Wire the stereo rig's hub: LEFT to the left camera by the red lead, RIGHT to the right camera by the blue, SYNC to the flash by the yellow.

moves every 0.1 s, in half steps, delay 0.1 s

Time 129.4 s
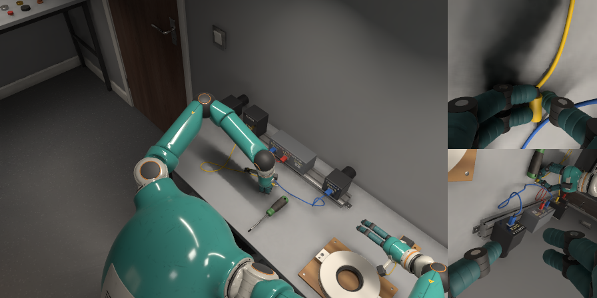C549 R611746386461546580436424512040t500471645i512528647m488528647e579706290 L546790460515596525533471590004t500525648i512505637m488503638e485717496

L508454501496484501500
L517434503496470501500
L523438501496464501500
L528446502494462499500
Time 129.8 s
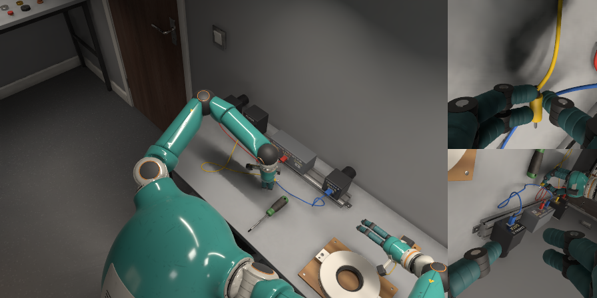C549 R611745386461546580436424512040t500471645i512528647m488528647e579706290 L548780460511596524519474595004t500526648i512505637m488503638e486710494

L531456502494460499500
L533466501496462501500
L533476501497464500500
L534484503497462500500
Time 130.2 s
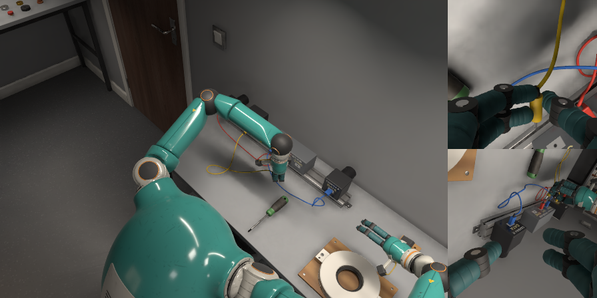C549 R611745386461546580436424512040t500471645i512528647m488528647e579706290 L555771460504597523491477597004t500526648i512505637m488503637e492708489

L532494504496462498500
L531500502496462498500
L530508501496462501500
L528514502496464501500
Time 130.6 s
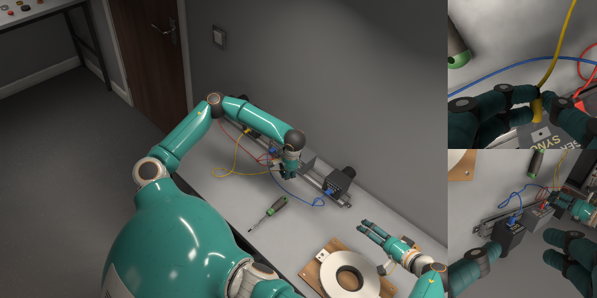C549 R611745386461546580436424512040t500471645i512528647m488528647e579705290 L562770461499598521463480591004t500526648i512505637m488503637e498709484

L524526502496464498500
L520532503496464498500
L511522502497478500500
L504506499
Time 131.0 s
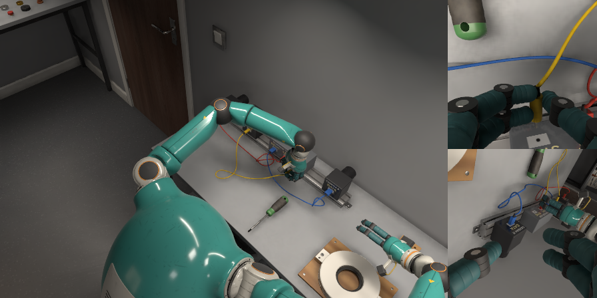C549 R611746386461546580436424512040t500471645i512528647m488528647e579706290 L566775461494598517441483579004t500526648i512505637m488503637e502713482

hold
hold
L507496510500498500500
L514494519500494503500
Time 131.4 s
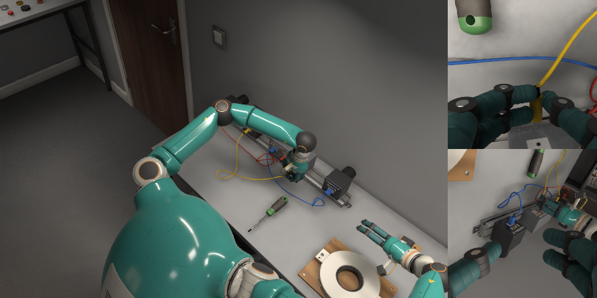C549 R611745386461546580436424512040t500471645i512528647m488528647e579705290 L567776461494598517440483578004t500526648i512505637m488503637e502713482

L517496520
L515500514498498501500
L507500507
hold
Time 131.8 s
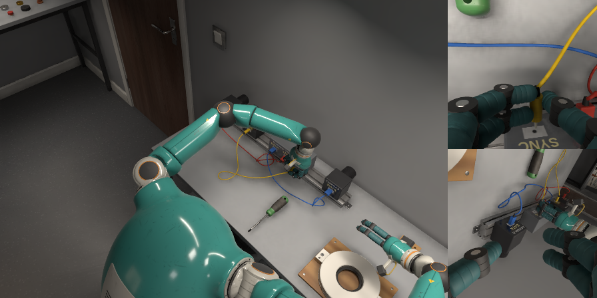C549 R611746386461546580436424512040t500471645i512528647m488528647e579706290 L570775465492598515438483577004t500526648i512505637m488503637e504714480

hold
hold
L502502503502500499500
L506504505
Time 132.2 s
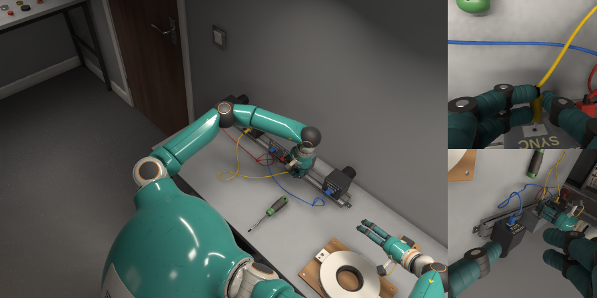C549 R611745386461546580436424512040t500471645i512528647m488528647e579706290 L570775465492598516438483577004t500526648i512505637m488503637e504714480

L506506505
L505506506
L505502511
L508498514
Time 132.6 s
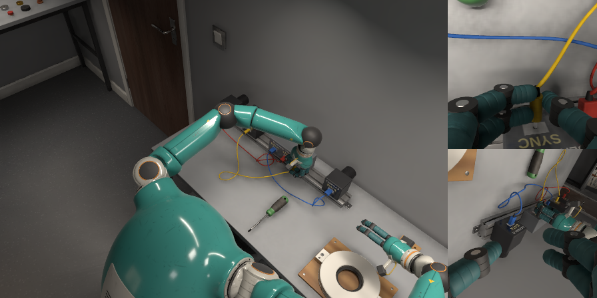C549 R611745386461546580436424512040t500471645i512528647m488528647e579706290 L571776467492598516438483577004t500526648i512505637m488503637e504714480

L510498517i500499501m500501500
L512498521500502500500i500498501m500502500
L515498521500506500500i500497501
L518496522502506499500i500501499m500508496
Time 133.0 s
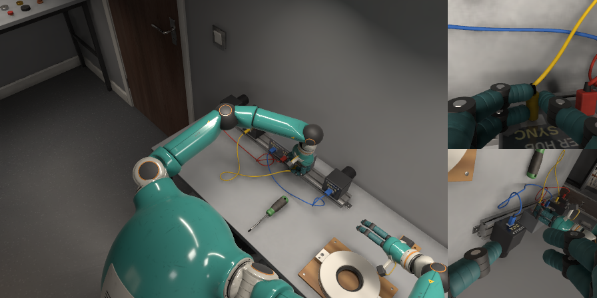C549 R611745386461546580436425512040t500471645i512528647m488528647e579706290 L572775469492598515440483578005t500521647i512500640m488499640e505715479

L520498520503498498500i500507497m500512493
L517500517502488496500i500511494m500515490
L517498517502492496500
L516498518502502496500
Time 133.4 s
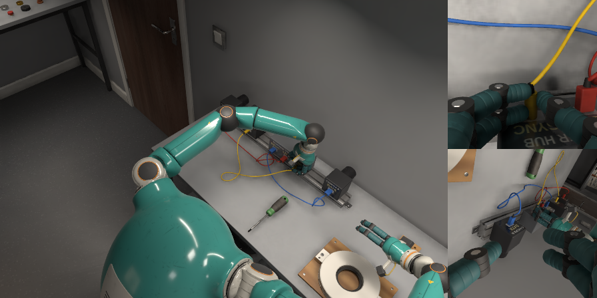C549 R611745386461546580436425512040t500471645i512528647m488528647e579706290 L573775470491598515437483576004t500522647i512500640m488500640e506716478

hold
hold
L506498508
L499498498
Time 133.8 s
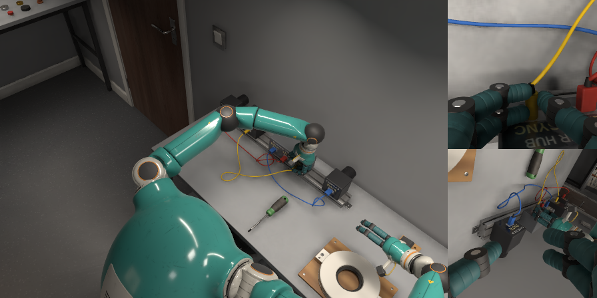C549 R611745386461546580436425512040t500471645i512528647m488528647e579706290 L573775470492598516438483577004t500522647i512501639m488500640e505715479

L498498497502500499500
L498498497i500505496m500507495
Li500508495m500510493
Li500510494m500513491
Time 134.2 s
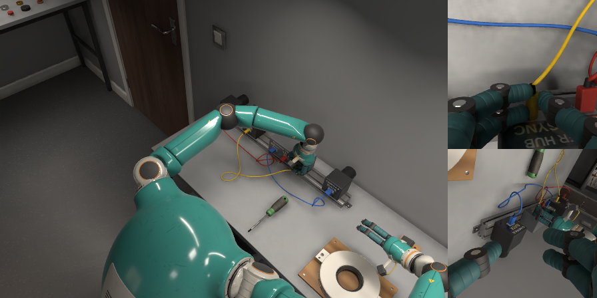C549 R611746386461546580436424512040t500471645i512528647m488528647e579706290 L573775470492598516438482577005t500522647i512501639m488500640e505715479

Lt500489497i500509495m500511493
Lt500496499i500503498m500504498
Lt500501500i500499500m500499500
L498492497t500502500i500497501m500497501
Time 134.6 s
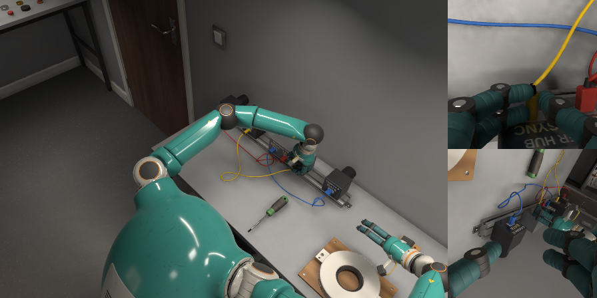C549 R611746386461546580436424512040t500471645i512528647m488528647e579706290 L573775469492598516438483577006t500523648i512501639m488500640e505715479

L498484497t500503500i500496501m500496501
L500472497t500504499i500495501m500495501
L498462494500502500500t500508498i500481504m500482504
L482448486506514495500t500504498i500479506m500480505
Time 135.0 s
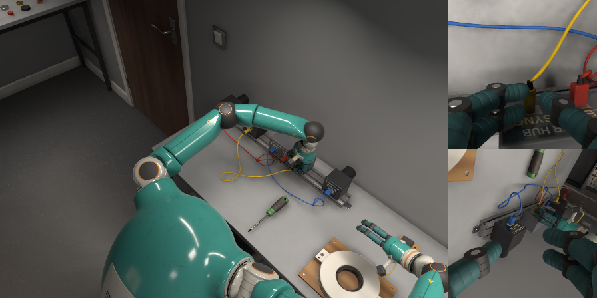C549 R611746386461546580436424512040t500471645i512528647m488528647e579706290 L573770468493598516439483577016t500528647i512495640m488493641e505712478

L462438478513528493500i500480506m500481505
L446430473517532493500t500499500i500487504m500488503
L438428468517534493500t500499500e447438519
L436430470514534492500m500496501
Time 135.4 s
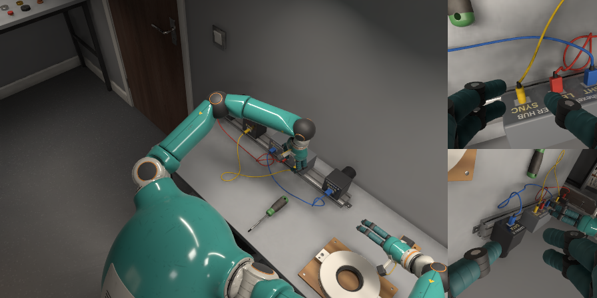C549 R611746386461546580436424512040t500471645i512528647m488528647e579706290 L562755463503596528456476587038t500529646i512475646m488475646e495700483

L435436471515534494500i500498500
L441442473515534494500
L452454478515530494500
L472474488509518496500
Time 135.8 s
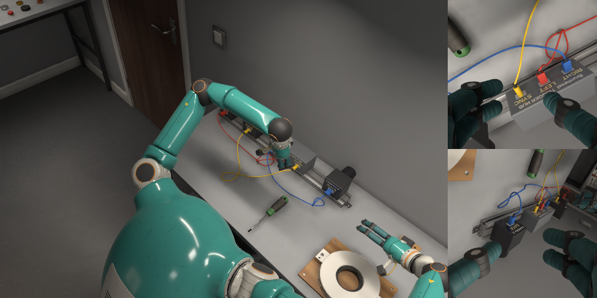C549 R611745386461546580436424512040t500471645i512528647m488528647e579706290 L550742457517592536477468592039t500529646i512473647m488473647e484691485

hold
hold
L503500500
hold
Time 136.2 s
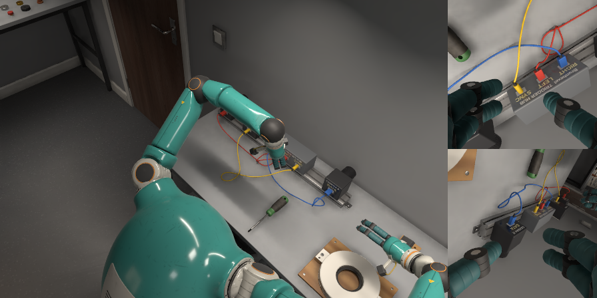C549 R611746386461546580436424512040t500471645i512528647m488528647e579706290 L549741457518591537479467592039t500529646i512473647m488473647e483690486

hold
hold
hold
hold
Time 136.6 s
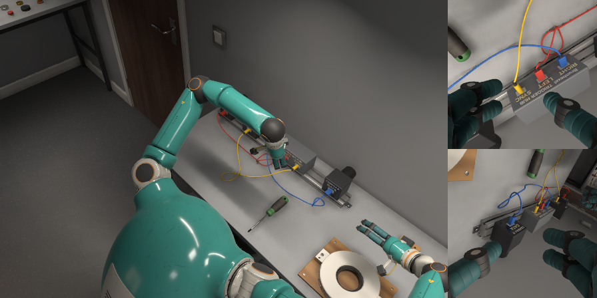C549 R611746386461546580436424512040t500471645i512528647m488528647e579706290 L549741457518591537479467592039t500529646i512473647m488473647e483690486

hold
hold
hold
hold
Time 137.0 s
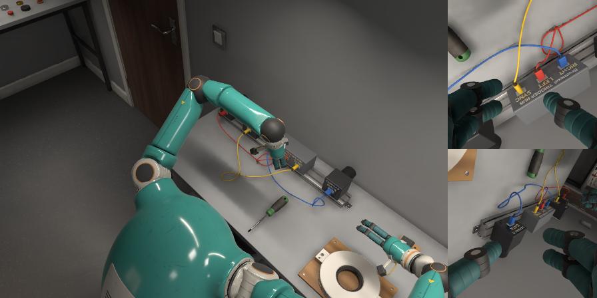C549 R611745386461546580436424512040t500471645i512528647m488528647e579706290 L549741457518591537479467592039t500529646i512473647m488473647e483690486

done
